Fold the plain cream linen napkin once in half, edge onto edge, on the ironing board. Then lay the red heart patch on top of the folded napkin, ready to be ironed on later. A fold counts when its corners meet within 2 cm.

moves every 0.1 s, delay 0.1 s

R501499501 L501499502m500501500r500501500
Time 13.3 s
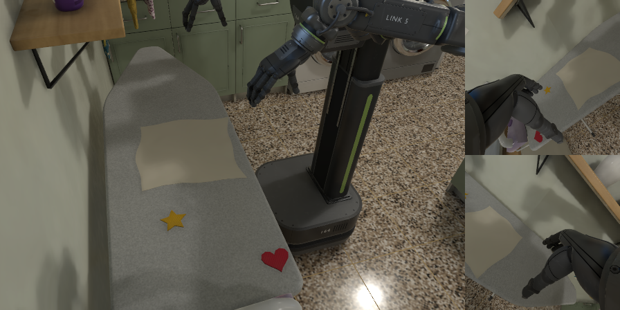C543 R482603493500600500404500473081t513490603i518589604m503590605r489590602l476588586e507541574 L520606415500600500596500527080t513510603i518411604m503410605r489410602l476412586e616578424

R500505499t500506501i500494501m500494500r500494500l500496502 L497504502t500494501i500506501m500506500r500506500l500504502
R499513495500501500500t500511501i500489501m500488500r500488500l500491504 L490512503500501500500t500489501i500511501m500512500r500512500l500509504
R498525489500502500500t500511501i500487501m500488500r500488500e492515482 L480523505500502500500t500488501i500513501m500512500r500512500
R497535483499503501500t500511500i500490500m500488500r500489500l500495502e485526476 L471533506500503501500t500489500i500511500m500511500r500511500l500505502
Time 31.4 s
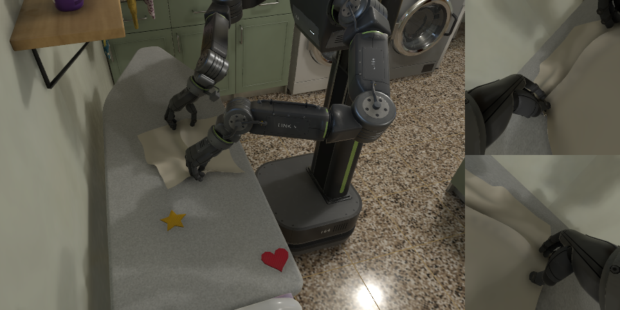C543 R462667467499600500402499481039t512513604i517566605m504563605r489561602l477563592e496610547 L478668419499600500598501518000t517460603i518449605m504466603r489460603l477459592e576625420

R504502502t501504501i500494500m500496501r500495500l500495500
R504503502t501504500m500495500r500495500l500495500
R505503502t500505500i500494500m500495500r500495500l500495500
R504503502t500505500i500493500m500495500r500495500l500494500
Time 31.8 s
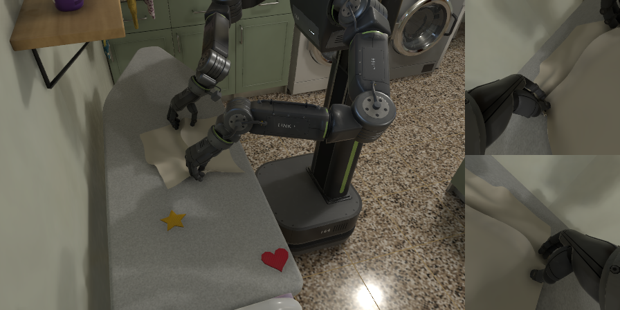C543 R463667467499600500402499481031t512517605i517562606m504558605r489554602l476557592e495610547 L478668419499600500598501518000t516460603i518449605m504466603r489460603l477459592e576625420

R504502502i500498499m500495500r500495500l501494500
R505503502t501505500m500494500r500495500l501494500
R505502503t501505500i500498499m500494500r500495500l500494500
R504502503t501505500i501500500m500494500r500495500l500494500
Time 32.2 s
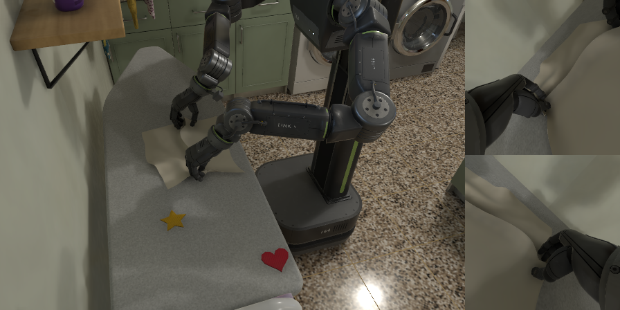C543 R464667467499600500402498481022t512521604i517560605m504552606r489548602l477550592e495610548 L478668419499600500598501518000t517460603i518449605m504466603r489460603l477459592e576625420

R504503503t501505500i500501500m500494499r500494500l500494500
R504503502t500505500m500494500r500494500l500494500
R504502502t500505500m500495500r500495500
R504502502t500505500m500495500
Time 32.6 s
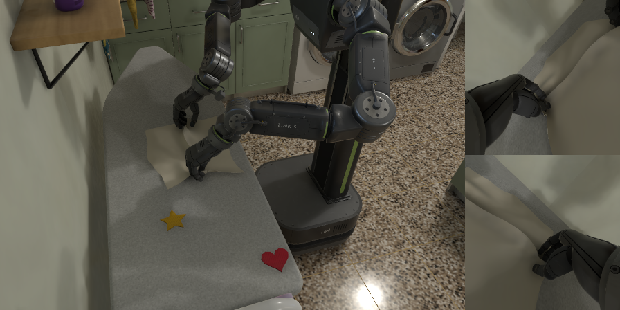C543 R465667468499600500402499481014t513527605i518561605m504546605r489541603l476542592e495610548 L478668419499600500598501518000t517460603i518449605m504466603r489460603l477459592e576625420

Rt500506500m500494500
R503503502t500506499m500494499
Rt500507499m500500499
Rt500507499
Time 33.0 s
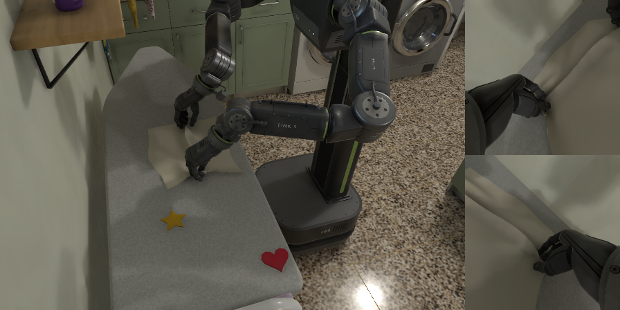C543 R466667468499600500402499481009t512530605i517561605m503542606r489538603l476540592e495610548 L478668419499600500598501518000t517460603i518449605m504466603r489460603l477459592e576625420

Rt500505499m500498499r500503500l500502500
Rt502519492i500491498m500492497r500507500l500508500
Rt505533481i500482495m501487494l500507500
Rt507540471i499479492m502485492
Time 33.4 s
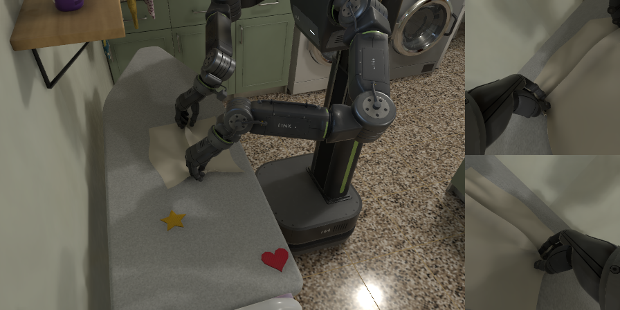C543 R467667468499600500402499481004t513534605i517559605m503543606r489541602l476542592e495610548 L478668419499600500598501518000t517460603i518449605m504466603r489460603l477459592e576625421

Ri499482493
Rt503534475
hold
R500503502m502485492r500499500l500499500
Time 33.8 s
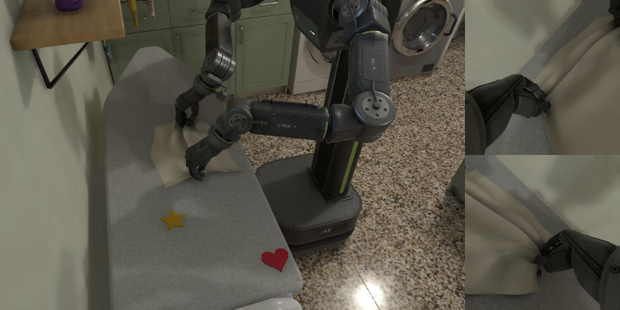C543 R466667468499600500402499480000t517541602i516556604m503542606r489545603l476547592e495610548 L478668419499600500598501518000t517460603i518449605m504466603r489460603l477459592e576625421

Ri501480493
hold
Rt501528478
Rm501494496
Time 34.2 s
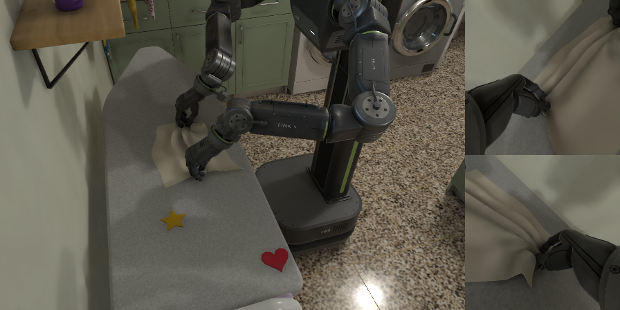C543 R467667468499600500402499481000t519546600i518558605m504534602r489544603l476546592e495610548 L478668419499600500598501518000t517460603i518449605m504466603r489460603l477459592e576625421

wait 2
Rl501499500
R500500501r500499500 L500499501
R500495501 L500494501
R499487501500500501500 L500486500500500501500
R499478502499500503500m500497498 L500476500499499503500
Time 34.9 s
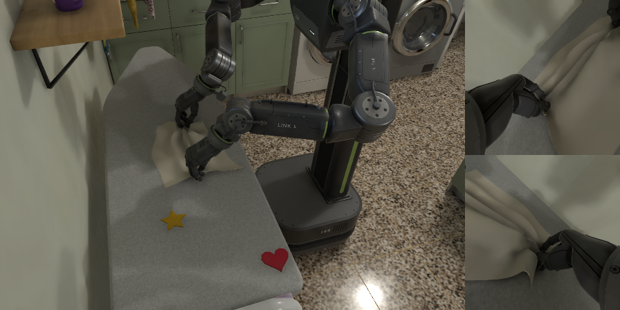C543 R466667468499600500402499481000t520548599i519559605m504531600r489544603l477545592e495610548 L477667419499600500598501518000t517460603i518449605m504466602r489460603l477459592e576625420

R498468502499501505500t500524480i498476491 L499467500499499505500t503465473
R495460501498501507500t500523481 L496459500498500507500m501506496
R490455500498501509500 L490454499498500509500
R481454498498500510500 L482452497498500510500
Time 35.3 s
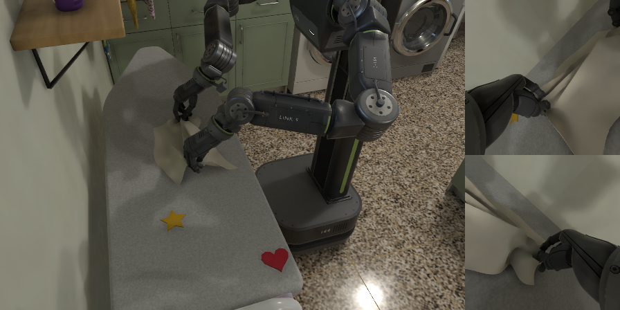C543 R465658468494600499402494481000t518551598i518561605m504529599r489543603l477545592e493605549 L477658419494600499598506519000t517460603i518448605m504468602r489460603l477459592e577623419

R473456496498500510500 L473455496498500510500
R464462494498500510500 L465460494498500511500
R458469493498500510500 L458467492498500511500
R453476492498501511500 L453474491497499511500
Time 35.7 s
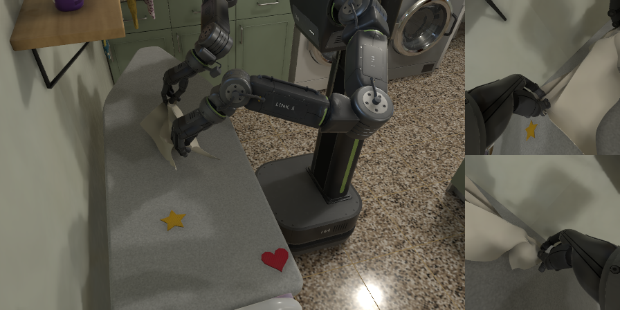C543 R457644466483599497403483481000t518551598i518561605m504529599r489543603l477545592e493597549 L468644417484599497597517518000t517460603i518448605m504469601r489460603l477459592e571622420

R453481492497501511500 L453481491497499511500
R459487494497500512500 L459487493497499511500
R470491497497500510500 L470491495497500510500
R483495499498500507500 L483495498
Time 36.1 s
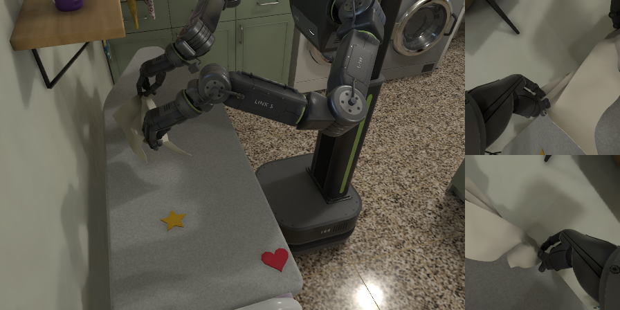C543 R442637463472596495406472482000t518551598i518561605m504529599r489543603l477545592e497596544 L453637414472596495594528518000t517459603i518448605m504469601r490460603l477459592e559623424

hold
hold
hold
R501500502500500501500 L501499501
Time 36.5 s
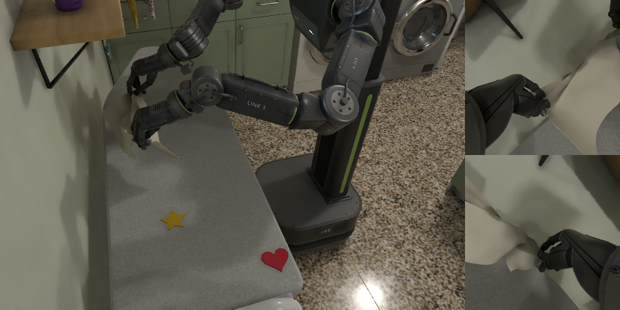C543 R437636462467594493407466483000t518551598i518561605m504529599r489543603l477545592e498596542 L448636413467594493593534518000t517459603i518448605m504469601r490460603l477459592e556624425

hold
hold
hold
hold
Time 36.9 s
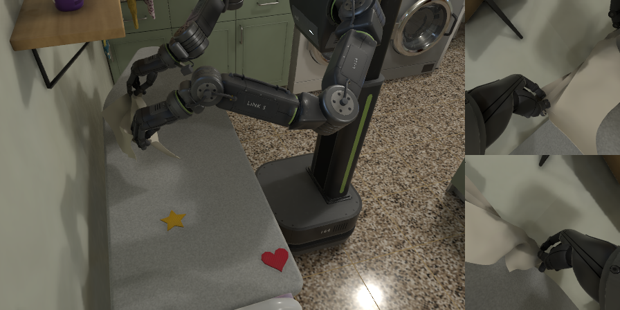C543 R437636462466594494408466483000t518551598i518561605m504529599r489543603l477545592e498597542 L448636413467594493592534518000t517459603i518448605m504469601r490460603l477459592e556624425

hold
hold
hold
hold
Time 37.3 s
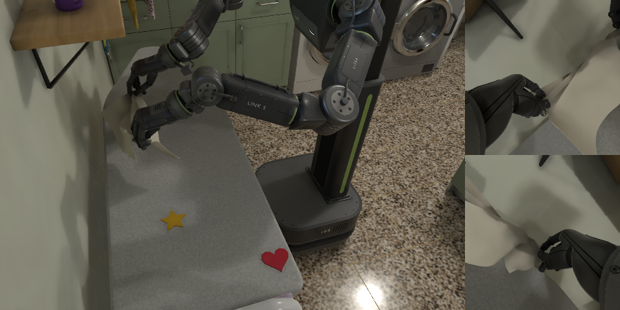C543 R437636462466594494408466483000t518551598i518561605m504529599r489543603l477545592e498597542 L448636413467594493592534518000t517459603i518448605m504469601r490460603l477459592e556624425

hold
hold
R509498506501500495500 L510498505501500497500
R519496511502500490500 L520496510502500494500
R534494517502500487500 L534494516502500491500
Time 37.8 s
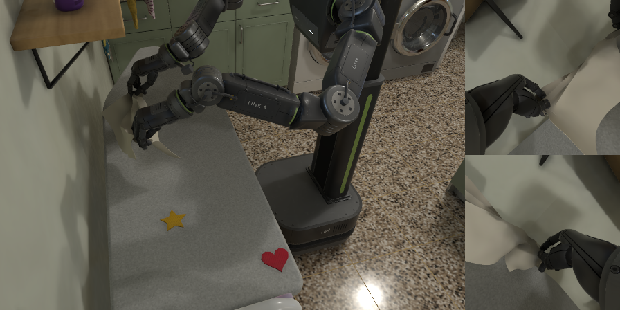C543 R438636463469595494407468482000t518551598i518561605m504529599r489543603l477545592e498596542 L449636414468595494593532518000t517459603i518448605m504469601r490460603l477459592e556624425

R546492522503500486500 L546493521502500490500
R554491526503500485500e482481528 L554492525502500489500
R558490527503500484500e488468524 L559492527503500489500
R559492528504500484500e493460521 L560493527503500488500e541480486
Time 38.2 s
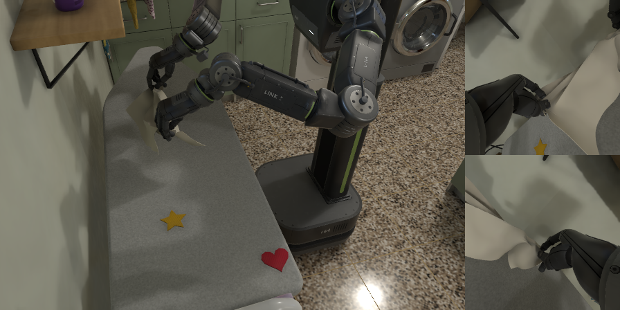C543 R453634469483598496403483482000t518551598i518561605m504529599r489543603l477545592e492592550 L464634420478597495596522519000t517459603i518448605m504469601r490460603l477459592e565622421

R560494529504500484500e498457518 L561494527503500488500
R560495530505500483500e501460516 L561495528503500488500
R560497530504500483500e502466515 L561497528503500488500
R560499530504500483500e502473513 L560499528503500488500
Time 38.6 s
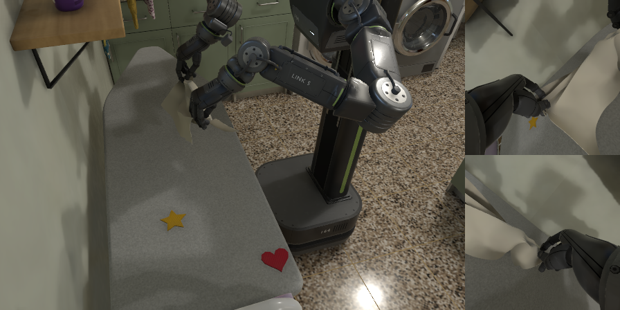C543 R473633477500600499402500481000t518551598i518561605m504529599r489543603l477545592e490579557 L484632428490599498598510519000t517459603i518448605m504469601r490460603l477459592e579614417

R559501529504500484500e501480512 L560501528503500488500
R559505528505500484500e501486509 L560505528503501488500
R559509528505500484500e499493507 L560509527503501488500
R558514526504500484500e497501505 L558514526503500488500
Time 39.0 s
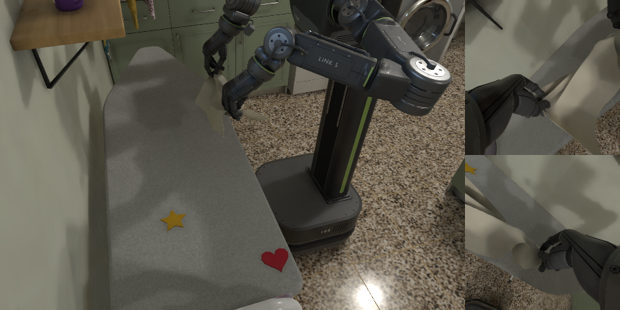C543 R492633486517599503403517481000t518551598i518561605m504529599r489543603l477545592e491571562 L503633437502600500598498519000t517459603i518448605m504469601r490460603l477459592e594602415

R554519525504500483500e495508503 L555518524503500488500
R544520520504500483500e494514502 L545519519503500488500t503466474
R533517515504500484500 L534517515503500489500
R520511509 L520511509502500492500
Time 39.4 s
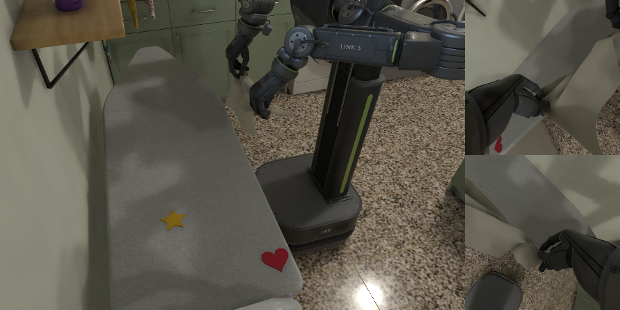C543 R509639493534594506408534482000t518551598i518561605m504529599r489543603l477545592e489572564 L520639444514599503597486519000t517459603i518448605m504469601r490460603l477459592e606584419

hold
hold
hold
R501500502500500499500 L502499501
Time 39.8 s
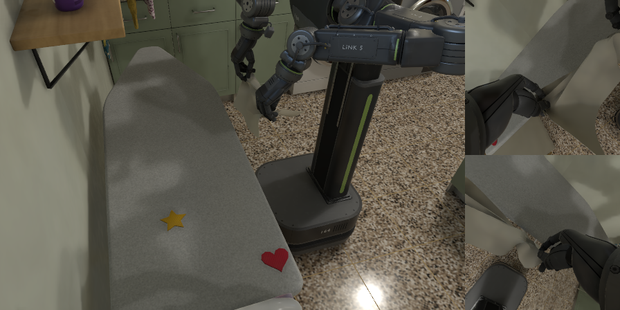C543 R513641494540591508410541483000t518551598i518561605m504529599r489543603l477545592e488574564 L524641445519598504596480519000t517459603i518448605m504469601r490460603l477459592e607582420

R501500502
hold
hold
hold
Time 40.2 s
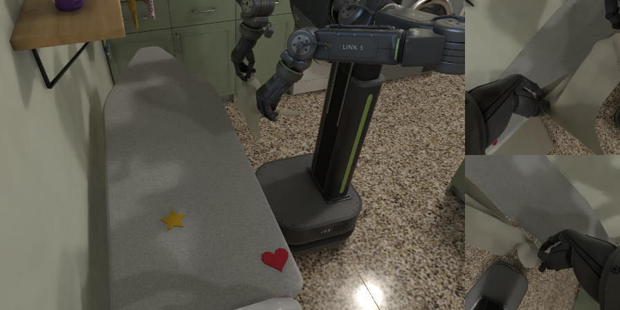C543 R513641494541591508411542483000t518551598i518561605m504529599r489543603l477545592e488575564 L524641445520598504596480519000t517459603i518448605m504469601r490460603l477459592e608582420

hold
R500510502 L500510501
R499521501 L499521501
R496534500e496523494 L496534500
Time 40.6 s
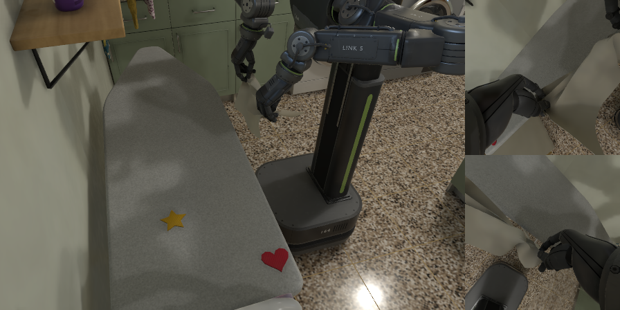C543 R513643494541591508411542483000t518551598i518561605m504529599r489543603l477545592e488575564 L524642445520598504596480519000t517459603i518448605m504469601r490460603l477459592e607582420

R492541499e494536494 L492541499
R483541496499500502500e493540497 L483541496
R474537494499501504500e494543498 L474536494500500501500
R464526491498501506500e496531500 L465525491499500503500
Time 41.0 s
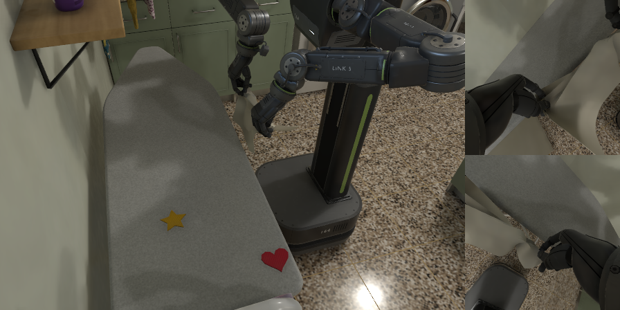C543 R509655493540591508411541482000t518551598i518561605m504529599r489543603l477545592e486584563 L521655444520598504596480519000t517459603i518448605m504469601r490460603l477459592e603589417

R458517489498501508500 L459516489
R454509488498500509500e500512498 L455508488499500504500
R453506488498500509500e500516499 L453505487499500504500e465547503
R453505488498500509500e500516498 L452504487499500504500e463540505
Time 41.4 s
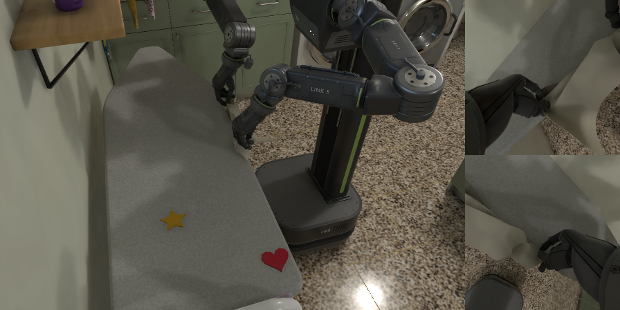C543 R496661489533594507408534482000t518551598i518561605m504529599r489543603l477545592e485592563 L507661440517598504597482518000t517459603i518448605m504469601r490460603l477459592e594606416

R452505488498500509500 L451503487498500504500
R452505488498500509500e502511494 L452503487498500504500
R452504487498500509500e503517493 L452503487498500504500e474521505
R452504488498501509500e504517492 L452503487499500504500e460523512
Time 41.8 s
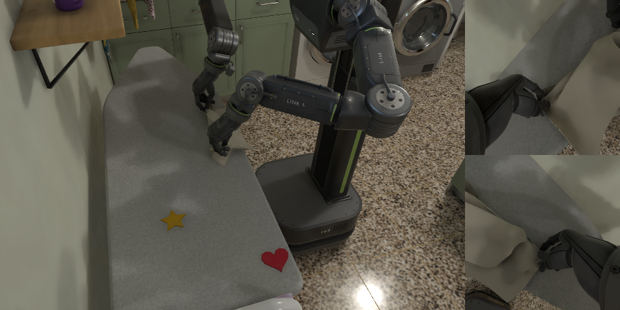C543 R480663485525597505405525481000t518551598i518561605m504529599r489543603l477545592e486596562 L491663436514599503597486519000t517459603i518448605m504469601r490460603l477459592e582619418

R452503488498501509500e506514489 L452502487499500504500
R452504488498501509500e508517487 L451502487499500504500
R453504488497500509500e508518485 L452502487498500504500
R456504489497500509500 L455502488498500504500
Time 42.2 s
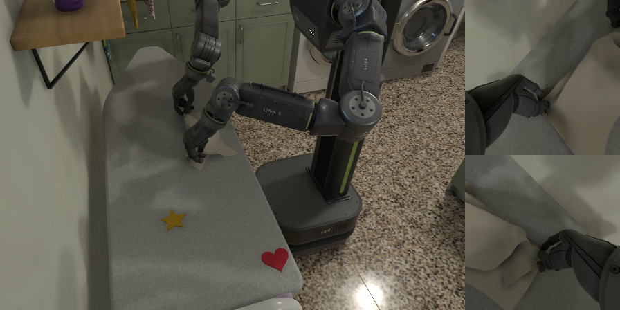C543 R464664480516599504403517482000t518551598i518561605m504529599r489543603l477545592e487601559 L475665431510599503598489518000t517459603i518448605m504469601r490460603l477459592e569626422

R460504490498500509500 L460502489498500504500
R468502492498500508500e510513484 L468500491498500504500
R476501495e509513488 L477500493
R486501498499500504500 L486499496
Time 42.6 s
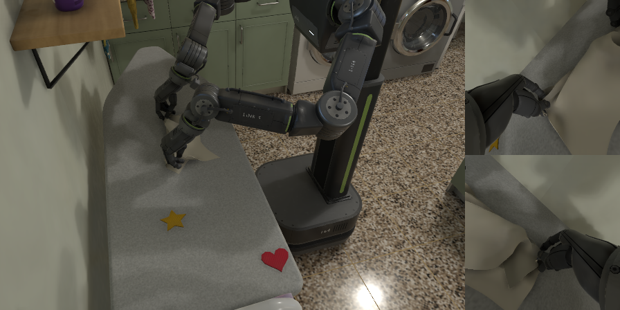C543 R451665476508600502402508481000t518551598i518561605m504529599r489543603l477545592e490606554 L462666428507600502598493518000t517459603i518448605m504469601r490460603l477459592e557629427

hold
hold
hold
hold
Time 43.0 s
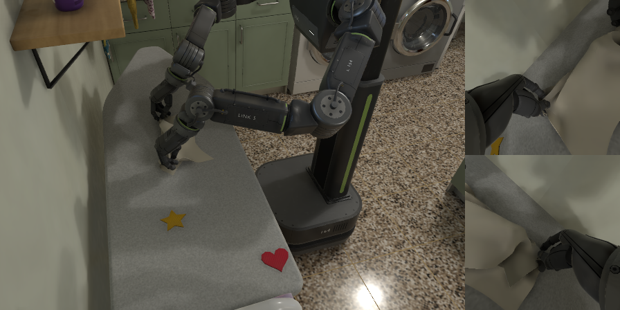C543 R448665476506600501402506481000t518551598i518561605m504529599r489543603l477545592e491608552 L459666427506600501598494518000t517459603i518448605m504469601r490460603l477459592e554629428

L501500501500499501500
L501503501
R500500502 L500504501500500502500
L498504500500502501500
L495502500500503501500
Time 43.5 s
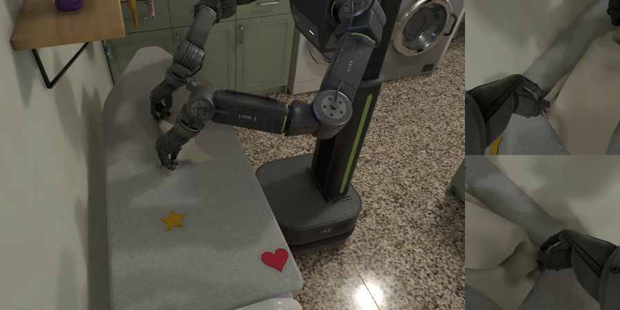C543 R448665476505600501402506481000t518551598i518561605m504529599r489543603l477545592e491608552 L459666427505600501598495519000t517459603i518448605m504469601r490460603l477459592e555629428

L491501499500504500500
L487500499499505500500
L484500498499505500500
L483501498499505500500
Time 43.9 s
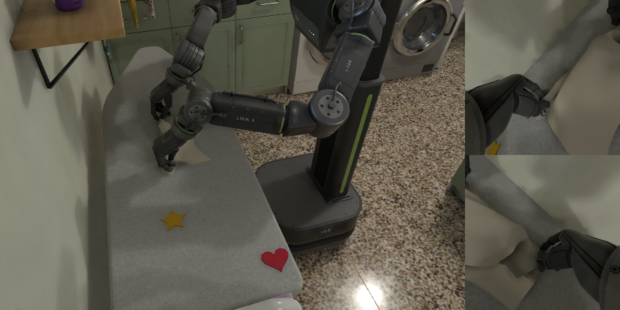C543 R448665476505600501402506481000t518551598i518561605m504529599r489543603l477545592e491608552 L457667427504600501599495514000t517459603i518448605m504469601r490460603l477459592e552629429

L482500499500505500500
L483501500500505500500
L483501500500505500500
L487501501
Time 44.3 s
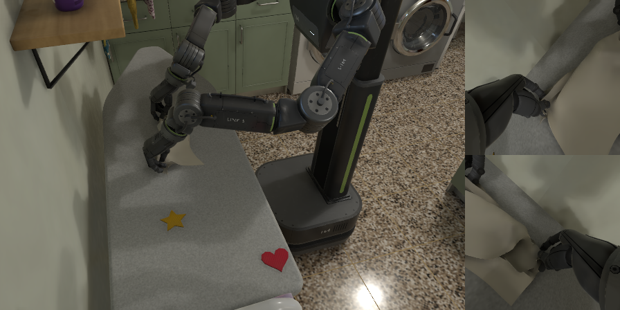C543 R448665476505600501402506481000t518551598i518561605m504529599r489543603l477545592e491608552 L451667426505600501600495508000t517459603i518448605m504469600r490460603l477459592e546628432

Lm500503498
hold
L499501500499500501500
Ri499474491
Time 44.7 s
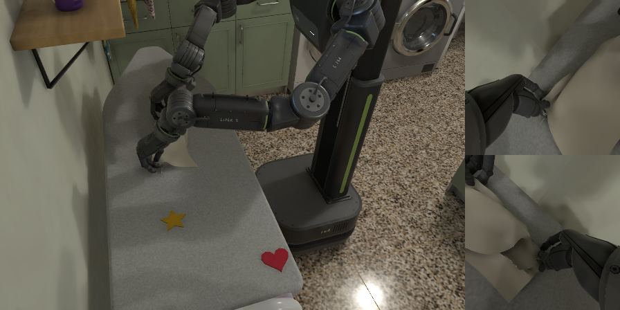C543 R448665476505600501402506481000t518551598i518561605m504529599r489543603l477545592e491608552 L448667426505600501600495505000t517459603i518448605m504469601r490460603l477459592e543627434

hold
hold
hold
L500499501499500499500t501471479i498520491m500501499r500498500l499498500
L500498501t498490493i499508497m499487503r500493500l498490501
